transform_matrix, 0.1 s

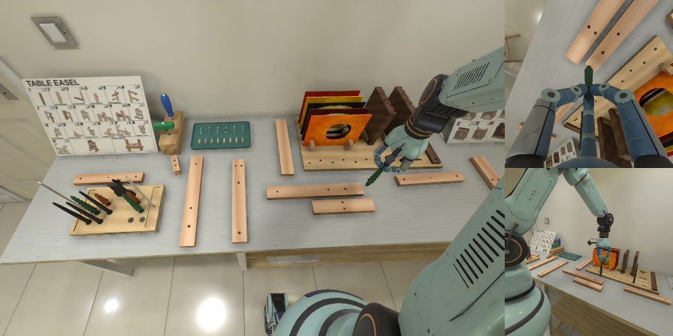R 421 -168 201, 1 -1 -100, 97 24 0, 6, tips 0 -11 146, 9 5 146, -10 5 146. Base. Camera 40 213 742, 54 3 -84, 5 -100 0
matrix: -0.239 0.971 0.006 0.421 0.971 0.239 -0.009 -0.168 -0.011 0.003 -1.000 0.201; gripper: 0.006; thumb: 0.000 -0.011 0.146; index: 0.009 0.005 0.146; middle: -0.010 0.005 0.146
base: 0.000 0.000 0.000

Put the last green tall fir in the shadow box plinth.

matrix: -0.231 0.973 0.005 0.402 0.973 0.231 -0.001 -0.119 -0.002 0.005 -1.000 0.201; gripper: 0.000; thumb: 0.000 0.003 0.137; index: -0.010 -0.006 0.133; middle: 0.009 -0.005 0.133
